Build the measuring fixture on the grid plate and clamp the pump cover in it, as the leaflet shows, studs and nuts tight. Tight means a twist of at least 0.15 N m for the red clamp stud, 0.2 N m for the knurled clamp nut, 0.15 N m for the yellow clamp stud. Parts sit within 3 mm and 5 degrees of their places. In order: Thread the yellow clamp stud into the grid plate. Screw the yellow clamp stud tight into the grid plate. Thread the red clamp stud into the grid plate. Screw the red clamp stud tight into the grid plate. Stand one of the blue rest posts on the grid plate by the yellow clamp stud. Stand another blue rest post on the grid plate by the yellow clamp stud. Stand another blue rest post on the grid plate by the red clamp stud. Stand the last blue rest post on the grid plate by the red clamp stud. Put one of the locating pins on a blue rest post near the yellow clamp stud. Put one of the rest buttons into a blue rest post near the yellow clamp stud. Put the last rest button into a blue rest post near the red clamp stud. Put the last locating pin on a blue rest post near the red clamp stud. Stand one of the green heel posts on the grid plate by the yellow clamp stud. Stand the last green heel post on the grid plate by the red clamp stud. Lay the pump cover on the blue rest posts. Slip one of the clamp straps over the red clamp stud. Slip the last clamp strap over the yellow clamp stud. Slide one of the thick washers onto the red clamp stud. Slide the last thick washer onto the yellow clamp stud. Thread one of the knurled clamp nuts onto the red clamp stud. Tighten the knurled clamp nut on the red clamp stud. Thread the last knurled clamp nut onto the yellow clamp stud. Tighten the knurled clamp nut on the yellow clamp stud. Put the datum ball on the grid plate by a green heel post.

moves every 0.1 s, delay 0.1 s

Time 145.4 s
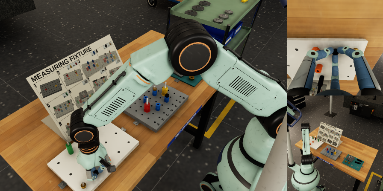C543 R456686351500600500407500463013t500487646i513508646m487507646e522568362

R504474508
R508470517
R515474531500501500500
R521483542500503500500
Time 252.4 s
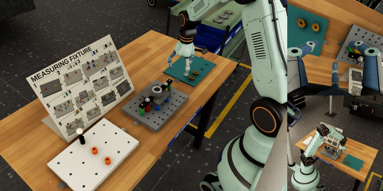C543 R546665476499600500427500431082t500445647i540523647m461523647e570548412

R527507525500481500500t500509500i489494500m510494500
R527508526500482500500t500511500i489494500m510494500
R526509525501483500500t500512500i494497500m504497500
R526512525501485500500t500512500i495497500m504497500
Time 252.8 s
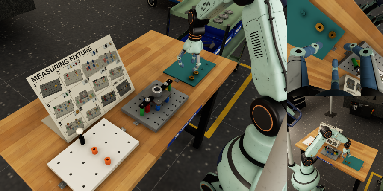C543 R558669487500600499450499414056t500457647i528516647m472516647e574552420

R525516524501489499500t500512500i497498500m503498500
R523521523501493499500t500503499i495497499m506497499
R519525519t500510496i485491494m516491494
R513526512t500504499i496498499m504498499
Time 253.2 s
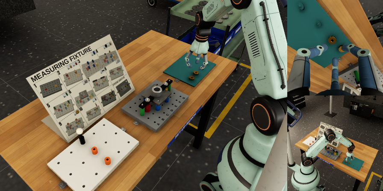C543 R568676497500600500463500407041t500468646i523513646m477513646e578558428

R507525506500500500500t500511498i490494496m509495496
R502517502t500497501i505503502m495503502
R500508500t500498502i507504503m493504503
R500502499i509505503
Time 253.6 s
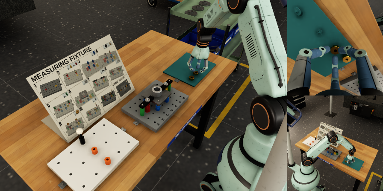C543 R571685499500600500463500407031t500473645i519511645m481511645e579565435

hold
hold
Rm499501500
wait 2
R499506500
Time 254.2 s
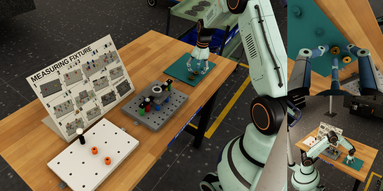C543 R571686499500600500463500407039t500472647i524514646m476514647e579565435

R498512500
R498511500
R499507500
hold
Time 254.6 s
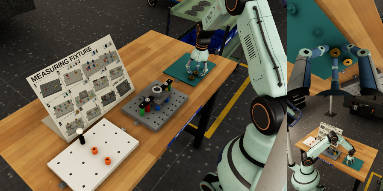C543 R570689499500600500463500407039t500472647i524514647m476514647e578567436

hold
R500500500
hold
Rt500506500i496498500m505497500
hold
Rt500506500i496498500
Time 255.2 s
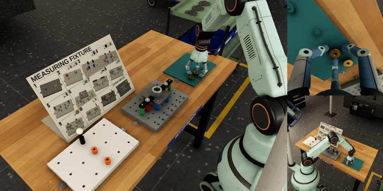C543 R570690499500600500463500407035t500475647i523513647m478513647e578567437

Rt500506500i496498500m505497500
Rt500505500i496498500m505497500
Rt500506500i496498500m505497500
Rt500503499i497498499m503498499
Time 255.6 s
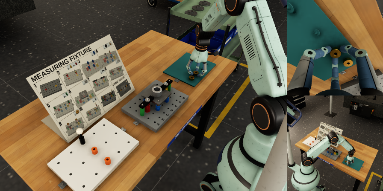C543 R570690499500600500463500407026t500480647i519511647m482511647e578567436

Rt500508496i491495495m509494495
Rt500512494i485491492m515491491
Rt500514493i484490491m517490490
hold
hold
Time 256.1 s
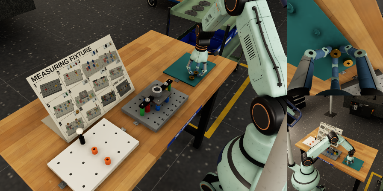C543 R570690499500600500463500407022t500482647i518510646m483510646e578567437

R500499500
R500493500
R498486498
R493475492
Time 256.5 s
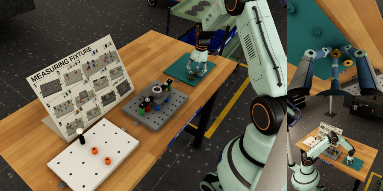C543 R570689499500600500463500407022t500482647i518510646m484510646e578567436

R486467484500499500500
R477468475500495500500
R470474468500489500500
R466481464499484500500
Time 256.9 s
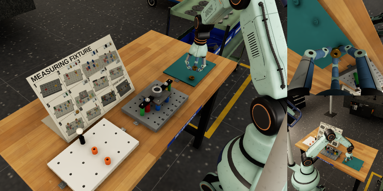C543 R563675491500600501468501405022t500482647i518510646m484510646e575555424

R465485462499480500500
R464489461500478500500
R463490460500476500500
R463490462499475500500
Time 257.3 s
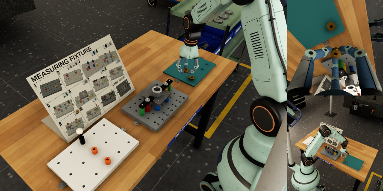C543 R549670476500600501494501400022t500482647i518510646m484510646e571549415

R464490463499474500500
R464490462499473500500
R464490460499474500500
R463489460499476500500
